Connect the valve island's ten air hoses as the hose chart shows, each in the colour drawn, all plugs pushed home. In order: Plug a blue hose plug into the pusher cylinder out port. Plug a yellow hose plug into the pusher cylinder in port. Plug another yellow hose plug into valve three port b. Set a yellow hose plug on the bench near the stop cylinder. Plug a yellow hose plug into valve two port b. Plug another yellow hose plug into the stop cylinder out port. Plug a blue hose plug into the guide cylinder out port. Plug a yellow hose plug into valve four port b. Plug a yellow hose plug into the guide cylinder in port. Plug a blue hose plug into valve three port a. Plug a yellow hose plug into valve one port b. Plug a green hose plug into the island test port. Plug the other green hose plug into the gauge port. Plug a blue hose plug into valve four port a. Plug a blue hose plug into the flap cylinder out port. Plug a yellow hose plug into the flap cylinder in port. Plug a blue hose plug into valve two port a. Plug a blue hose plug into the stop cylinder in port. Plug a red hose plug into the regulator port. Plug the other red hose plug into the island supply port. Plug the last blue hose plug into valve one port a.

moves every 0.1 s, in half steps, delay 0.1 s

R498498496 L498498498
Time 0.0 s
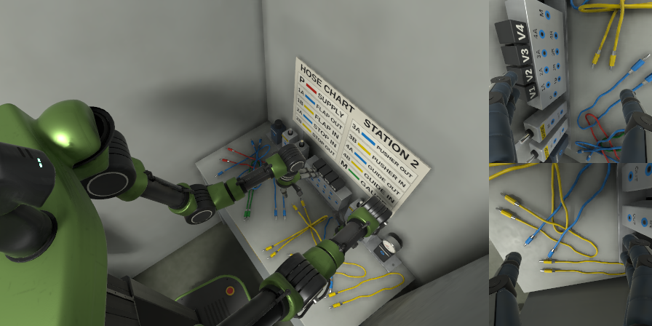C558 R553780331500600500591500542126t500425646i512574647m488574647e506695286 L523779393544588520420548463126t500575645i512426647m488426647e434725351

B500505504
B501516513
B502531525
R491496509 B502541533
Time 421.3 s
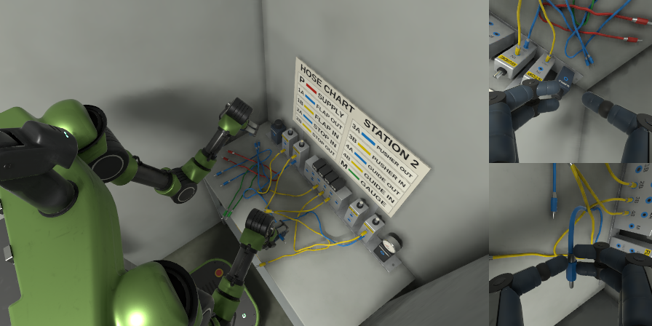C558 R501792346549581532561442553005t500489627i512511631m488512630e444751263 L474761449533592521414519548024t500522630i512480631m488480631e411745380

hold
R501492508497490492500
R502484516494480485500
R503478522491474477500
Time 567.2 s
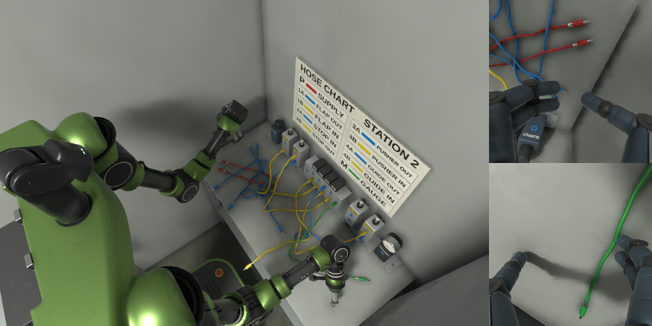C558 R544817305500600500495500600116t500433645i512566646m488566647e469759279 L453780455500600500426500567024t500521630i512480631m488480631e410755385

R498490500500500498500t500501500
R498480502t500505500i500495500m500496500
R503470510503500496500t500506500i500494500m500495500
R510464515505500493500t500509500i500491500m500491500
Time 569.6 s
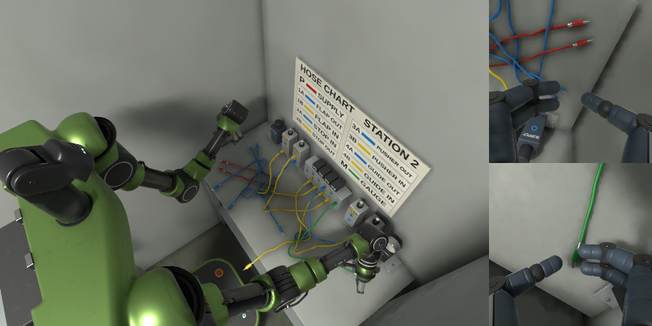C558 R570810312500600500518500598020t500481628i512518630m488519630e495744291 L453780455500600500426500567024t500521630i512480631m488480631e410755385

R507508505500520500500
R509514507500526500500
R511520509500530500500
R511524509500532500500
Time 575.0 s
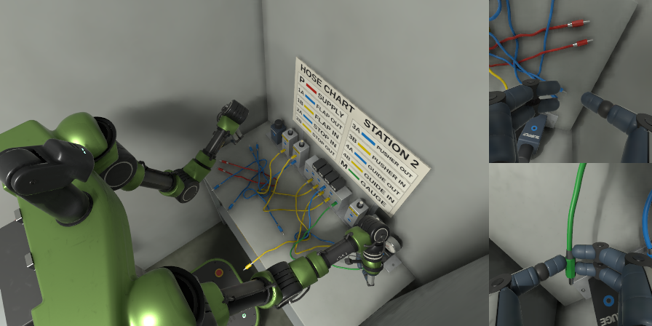C558 R575804316500600500492500600006t500487628i512510630m488511630e497743293 L453780455500600500426500567024t500521630i512480631m488480631e410755385

R500498500
hold
hold
R502494502500492498500
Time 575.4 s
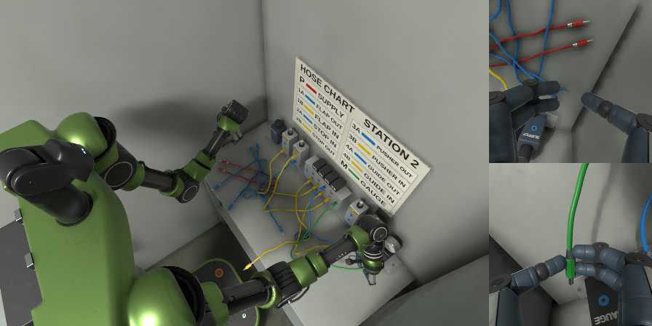C558 R575804317500600500488500599006t500487628i512510630m488511630e496743293 L453780455500600500426500567024t500521630i512480631m488480631e410755385

R507490505500482500500
R509490509500476500500
R511492511502474500500
R511494511502474500500
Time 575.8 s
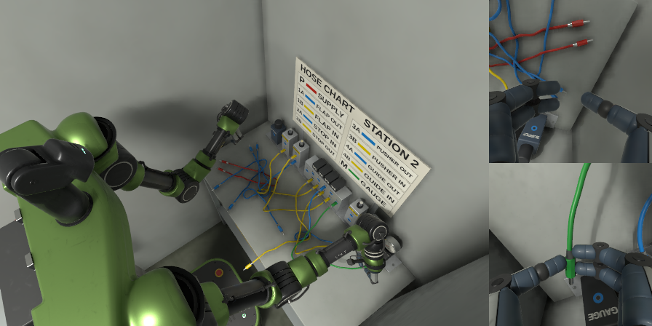C558 R576803317500600500479500598006t500487628i512511630m488511630e496743293 L453780455500600500426500567024t500521630i512480631m488480631e410755385

R511498511500474500500
R513500510500474498500
R513504510500474498500
R516508512502474498500
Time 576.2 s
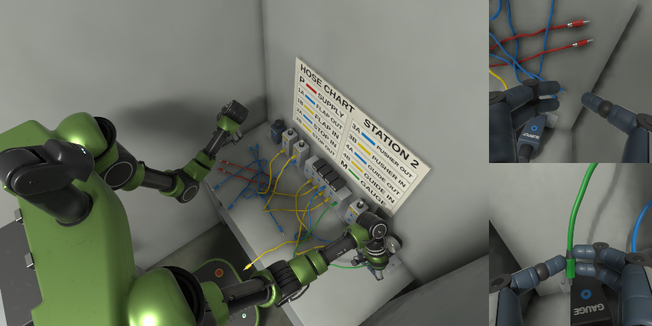C558 R579803320500600500464500593006t500487628i512511630m488511630e496743294 L453780455500600500426500567024t500521630i512480631m488480631e410755385

R516510512502474498500
R516512512502476498500
R513512510500480498500
R509508507500486500500
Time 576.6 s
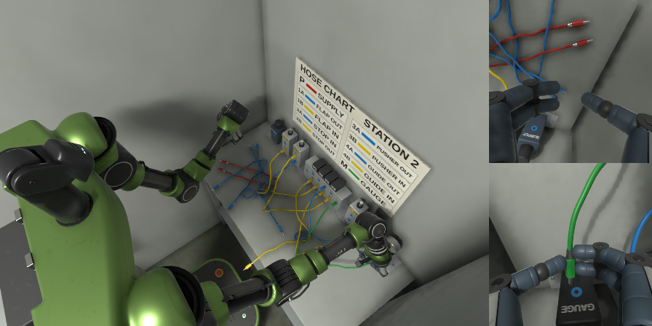C558 R582805322501600501449500586006t500487628i512511630m488511630e497742294 L453780455500600500426500567024t500521630i512480631m488480631e410755385

R507504505500490500500
hold
R500500500
hold
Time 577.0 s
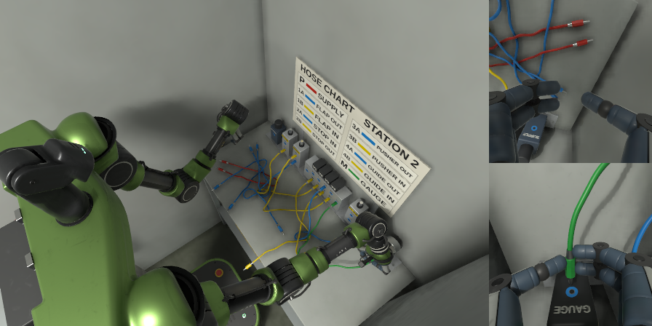C558 R583806324501600500443500582006t500487628i512511630m488511630e498741295 L453780455500600500426500567024t500521629i512480631m488480631e410755385

hold
hold
R502498500500496500500
R506498501500494500500
R508498503500494500500
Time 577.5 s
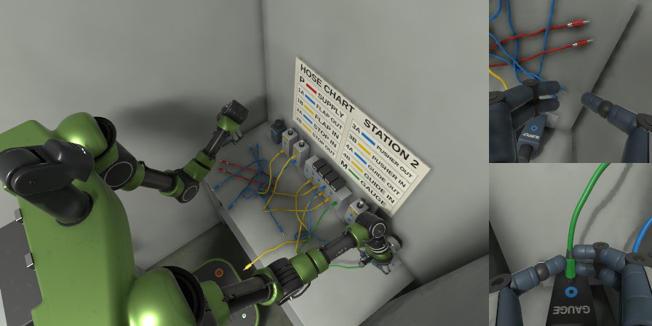C558 R584806324501600500442500581006t500487628i512511630m488511630e497741295 L453780455500600500426500567024t500521630i512480631m488480631e410755385

R508498503
R509498505
R508496503
R508496503
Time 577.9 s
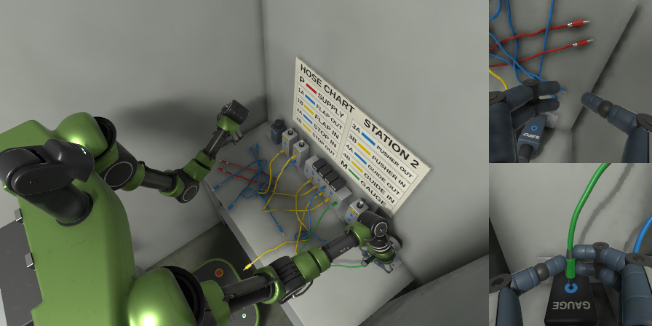C558 R586806325501600500440500580006t500487628i512511630m488511630e499740296 L453780455500600500426500567024t500521630i512480631m488480631e410755385

R506496503
R504498503
R504498503
R504498503
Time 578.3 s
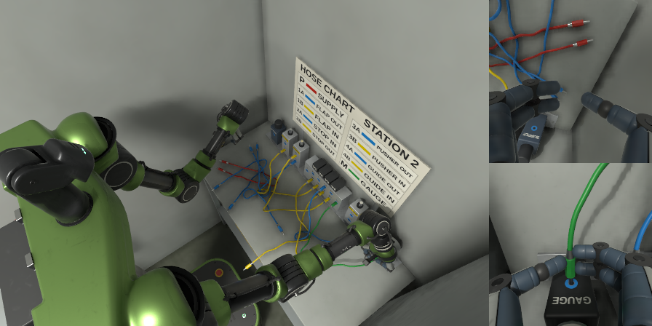C558 R587806326501600500440500580006t500487628i512511630m488511630e501737297 L453780455500600500426500567024t500521630i512480631m488480631e410755385

R504498503
R506498503
R506498503
hold
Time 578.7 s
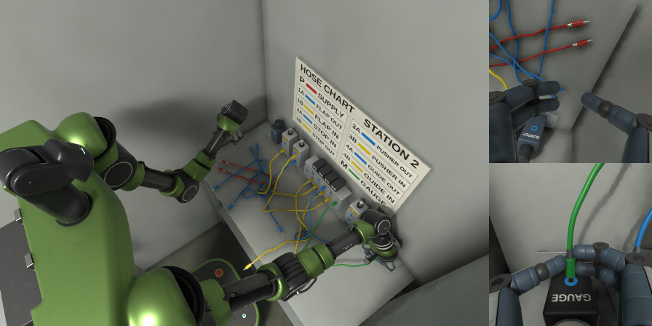C558 R588806326501600500440500580006t500487628i512511630m488511630e502736298 L453780455500600500426500567024t500521630i512480631m488480631e410755385

hold
hold
hold
hold
Rt500504498i500496498
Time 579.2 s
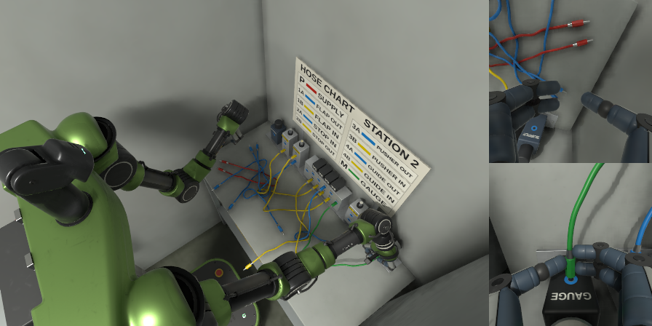C558 R588806327501600500440500580006t500487628i512511630m488511630e503736298 L453780455500600500426500567024t500521629i512480631m488480631e410755385

R500498500t500502500i500499499m500498499
Rt500499501i500502500m500501500
Rt500498501i500503500m500503500
Rt500498501i500503500
Rt500498501
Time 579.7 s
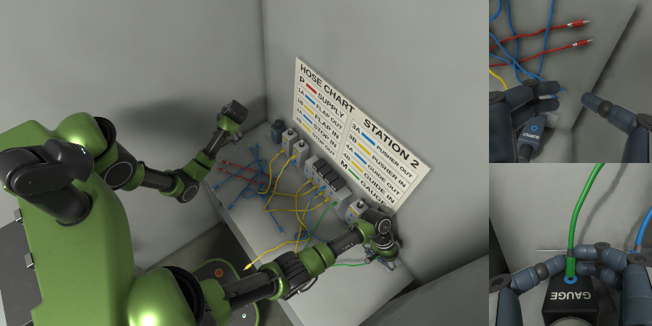C558 R589806327501600501440500580009t500486629i512513630m488513631e503735298 L453780455500600500426500567024t500521630i512480631m488480631e410755385

Ri500501500
hold
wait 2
R496498497
hold
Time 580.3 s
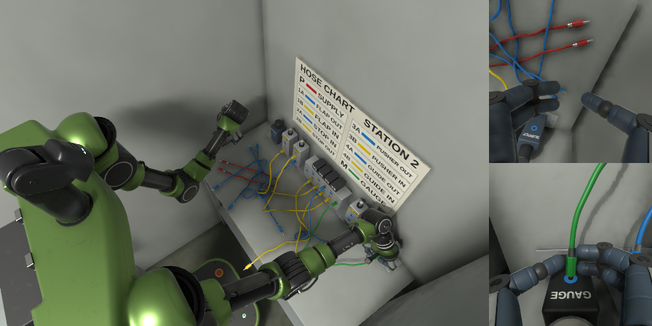C558 R589806327501600500440500580013t500484630i512514630m488514630e503735298 L453780455500600500426500567024t500521630i512480631m488480631e410755385

hold
hold
R496500497505506493500t500499500i500501500m500501500
R492500497510510485500t500504500i500496500m500496500
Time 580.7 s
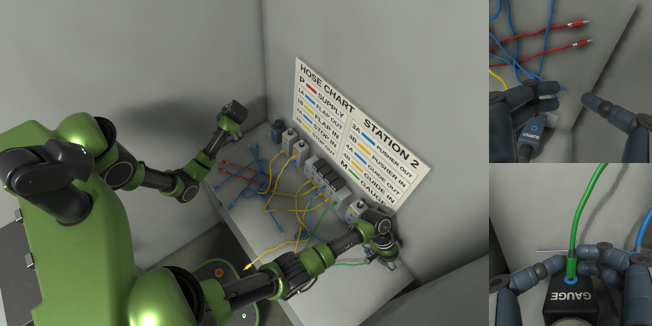C558 R588806327501600500440500580013t500484630i512514630m488514630e503736298 L453780455500600500426500567024t500521630i512480631m488480631e410755385

R491502495510510487500t500505500i500495500m500495500
Rt500505500
R498498498t500500499i500498500m500501500
Rt500507495i500495497m500494497
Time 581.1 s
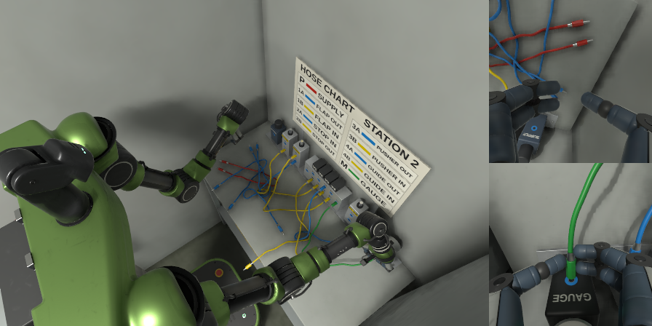C558 R588806326508600505445500583008t500487630i512512631m488513631e498740296 L453780455500600500426500567024t500521630i512480631m488480631e410755385

Rt500514491i500490495m500489494
Rt500518487i500487492m500486492
Rt500516489
hold
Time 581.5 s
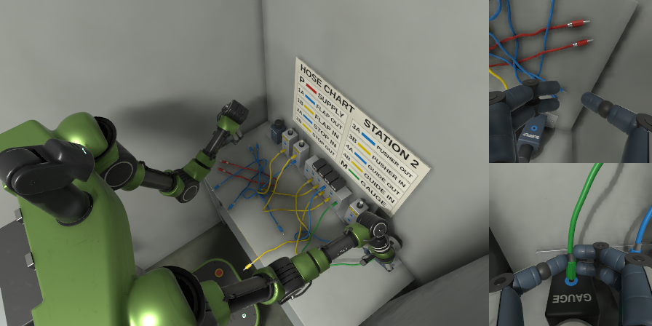C558 R588806326508600505445500583005t500489629i512511630m488512630e498740296 L453780455500600500426500567024t500521630i512480631m488480631e410755385

hold
hold
R498496496498494502500
R500496496495490507500
R501496496
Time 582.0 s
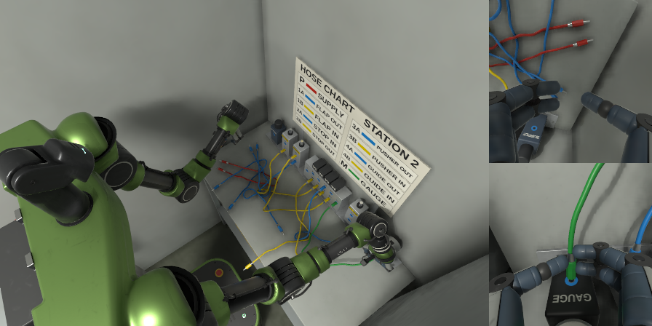C558 R588806326507600505443500582005t500489628i512511630m488512630e498740296 L453780455500600500426500567024t500521630i512480631m488480631e410755385

R504496500
R504496501500498500500
R504496503
R506496503
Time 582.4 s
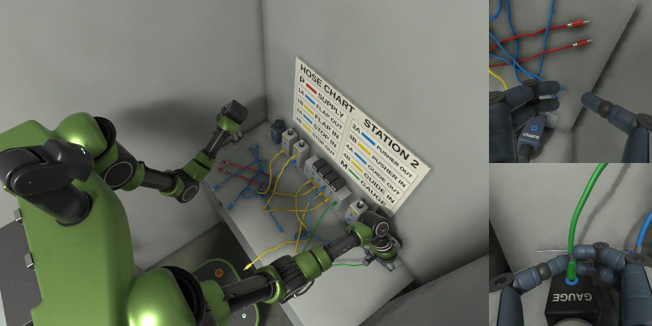C558 R588806326504600503441500580005t500489628i512511630m488512630e500739296 L452780455500600500426500567024t500521630i512480631m488480631e410755385

R507496505
R509496505
R509496507
R509496507
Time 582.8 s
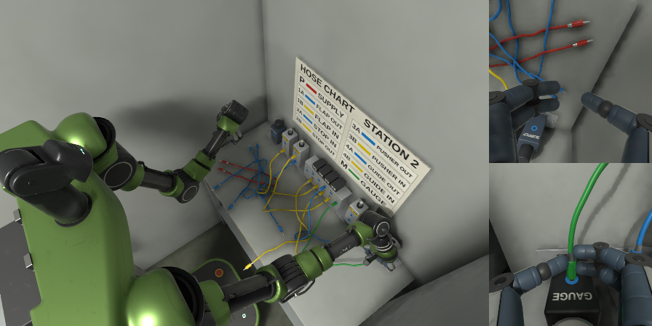C558 R589806326504600503441500580005t500489628i512511630m488512630e501738297 L453780455500600500426500567024t500521630i512480631m488480631e410755385

R511496509
hold
hold
hold
